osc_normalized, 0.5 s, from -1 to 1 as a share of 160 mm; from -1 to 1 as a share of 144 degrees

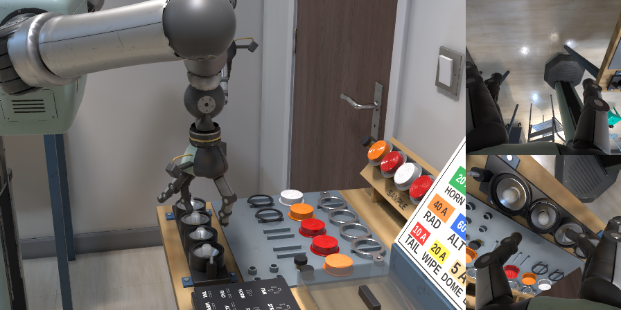R 373 -168 83, 0 1 -100, -72 69 0, 70, tips 0 -45 145, 23 99 132, 0 43 147, -23 103 129. L 447 317 194, 0 0 -100, 0 -100 0, 126, tips 0 76 145, 23 -100 131, 0 -74 147, -23 -100 131. Base. Camera 305 -1280 646, 10 92 -37, 99 -11 1

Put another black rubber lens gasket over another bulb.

[0.561, 0.448, 0.027, 0.000, 0.000, 0.000, -0.11, 0.000, 0.000, 0.000, 0.000, -0.013, 0.015, 0.000, 0.000, 0.000, 0.000, 0.000, 0.000, 0.002, 0.004, -0.002, 0.000, 0.000, 0.000, -1.00, 0.000, 0.000, 0.000, 0.000, 0.000, 0.000, 0.000, 0.000, 0.000, 0.000, 0.000, 0.000, 0.000, 0.000, 0.000]
